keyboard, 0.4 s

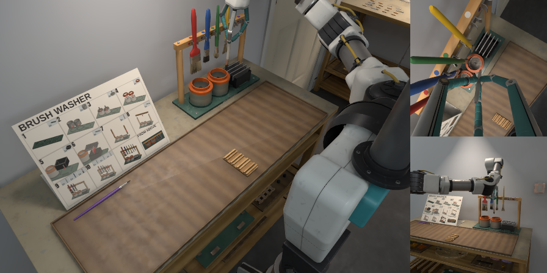R 104 562 1059, -7 98 17, 71 17 -69, 5, tips 0 -8 199, 8 5 199, -9 5 199. Base. Camera 851, 1 72 70, 100 -2 0

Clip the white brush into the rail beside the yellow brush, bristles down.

> d3 r10 s1 k1 q6 x5
